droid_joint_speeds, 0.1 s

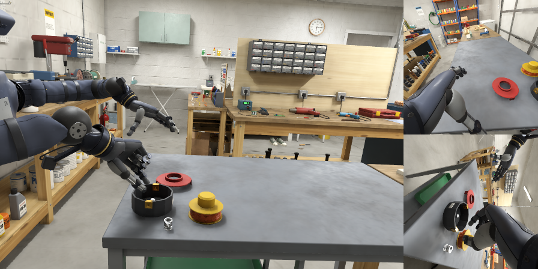R joints 61 79 -54 113 93 -46 -61, 549 -319 91, 64 -13 -76, 20 98 0, 14, tips 15 26 125, 15 67 125, 6 43 74, -10 40 66, -21 39 60. L joints 92 37 -83 111 53 -65 97, 578 20 129, 14 -48 -87, -99 -11 -11, 96, tips 15 31 112, 21 -124 112, 4 -125 113, -13 -124 109, -29 -120 89. Torso joints 607. Camera 550 -947 371, 20 95 -24, 98 -20 6

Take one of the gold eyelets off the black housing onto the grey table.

[-0.17, -0.09, -0.07, -0.18, -0.03, 0.18, -0.19, 0.86, 0.000, 0.000, 0.000, 0.000, 0.000, 0.000, 0.000, 0.000, 0.000, 0.000, 0.000, 0.000, 0.000, 0.000, 0.000, 0.00, -0.01, 0.00, -0.02, 0.00, 0.00, -0.01, 0.00, 0.000, 0.000, 0.000, 0.000, 0.000, 0.000, 0.000, 0.000, 0.000, 0.000, 0.000, 0.000, 0.000, 0.000, 0.000, 0.001]
